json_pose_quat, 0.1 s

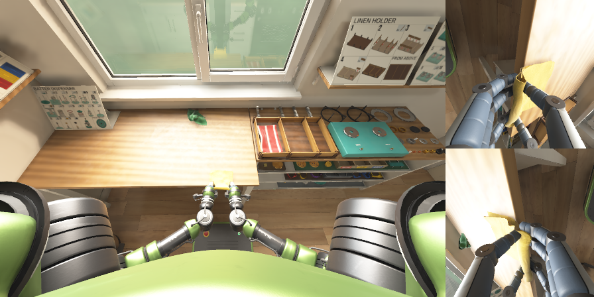R 362 -43 804, 58 12 -81, -82 7 -57, 0, tips 0 -4 146, 12 8 148, -12 9 147. L 362 52 803, 57 -13 -81, 82 6 57, 0, tips 0 6 147, 12 -10 148, -12 -9 148. Base. Head 0 58. Camera 100 0 1651, 53 0 -85, 0 -100 0
{"right": {"position": [0.362, -0.043, 0.804], "rotation": [0.263, -0.661, 0.684, -0.164], "gripper": 0.000, "thumb": [0.000, -0.004, 0.146], "index": [0.012, 0.008, 0.148], "middle": [-0.012, 0.009, 0.147]}, "left": {"position": [0.362, 0.052, 0.803], "rotation": [0.263, 0.667, 0.678, 0.162], "gripper": 0.000, "thumb": [0.000, 0.006, 0.147], "index": [0.012, -0.010, 0.148], "middle": [-0.012, -0.009, 0.148]}, "base": [0.000, 0.000, 0.000], "head": [-0.001, 1.013]}

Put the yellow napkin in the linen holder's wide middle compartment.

{"right": {"position": [0.367, -0.043, 0.829], "rotation": [0.264, -0.660, 0.684, -0.164], "thumb": [0.000, 0.027, 0.124], "index": [0.012, -0.018, 0.133], "middle": [-0.012, -0.018, 0.133]}, "left": {"position": [0.368, 0.054, 0.827], "thumb": [0.000, -0.027, 0.125], "index": [0.012, 0.018, 0.133], "middle": [-0.012, 0.019, 0.133]}}
